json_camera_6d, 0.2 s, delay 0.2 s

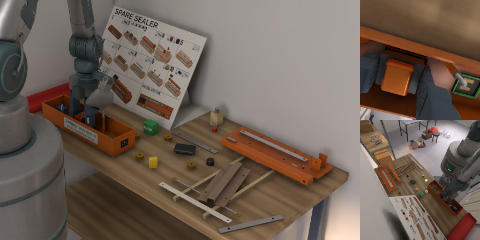R -271 13 1789, -4 88 47, 75 34 -57, 56. Base. Camera 895, 4 -88 -47
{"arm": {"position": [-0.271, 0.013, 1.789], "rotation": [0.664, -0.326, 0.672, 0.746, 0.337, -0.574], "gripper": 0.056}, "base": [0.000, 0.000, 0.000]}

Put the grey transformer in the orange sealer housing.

{"arm": {"position": [-0.271, 0.010, 1.787], "rotation": [0.668, -0.326, 0.669, 0.743, 0.345, -0.573], "gripper": 0.046}, "base": [0.000, 0.000, 0.000]}
